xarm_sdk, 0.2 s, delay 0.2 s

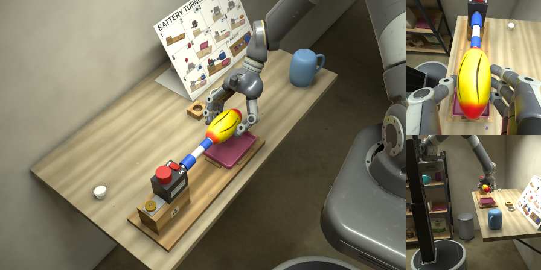R 521 -141 143, 8 64 -77, 99 -11 1, 63, tips 0 -43 175, 30 43 178, 0 43 178, -30 32 177. Base. Camera 139 567 1056, 35 -53 -77, -85 -52 -3
arm.set_servo_cartesian([521.3, -140.8, 143.5, 179.3, -40.1, 84.0])
arm.set_gripper_position(351)
arm.move_thumb(0.0, -43.0, 175.5)
arm.move_index(30.3, 43.1, 178.3)
arm.move_middle(0.0, 43.3, 178.0)
arm.move_ring(-30.3, 32.3, 176.8)
base.move(0.0, 0.0, 0.0)

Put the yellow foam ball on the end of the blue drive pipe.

arm.set_servo_cartesian([521.7, -134.2, 143.6, 179.2, -40.2, 84.0])
arm.set_gripper_position(268)
arm.move_thumb(0.0, -24.1, 171.7)
arm.move_index(30.3, 27.6, 175.5)
arm.move_middle(0.0, 28.3, 175.8)
arm.move_ring(-30.3, 29.6, 176.3)
